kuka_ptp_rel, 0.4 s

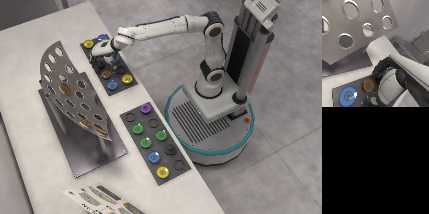R joints 12 3 88 -45 72 24, 619 -186 922, 0 0 -100, 64 -77 0, 64, tips 21 24 176, 33 108 178, 9 109 178, -14 57 94, -30 56 84. Torso joints 203. Base. Camera 887 903 2254, -26 -47 -84, -88 48 0

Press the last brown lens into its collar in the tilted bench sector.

PTP_REL {A1 -0.03, A2 -0.18, A3 1.22, A4 0.13, A5 -1.14, A6 0.91}
GRIP(63.8)
